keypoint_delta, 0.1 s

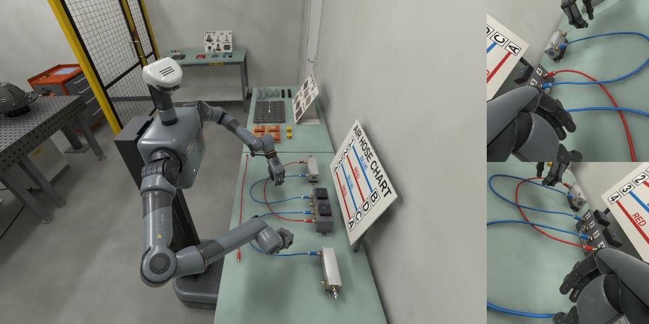R 83 917 533, 0 100 0, 62 0 79, 24, tips 17 26 123, 25 67 125, 6 67 125, -13 41 67. L 102 917 922, 1 100 -1, -49 1 87, 25, tips 17 -26 124, 25 -67 124, 6 -67 124, -13 -40 67. Base. Camera 1012, -5 64 77, 100 8 0

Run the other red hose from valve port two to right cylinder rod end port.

R474502502493499502508499500t500499500i500500500m500501500r500500499 L474503562489500503506501504t500501500i500500500m500500500r500500500 B500500500
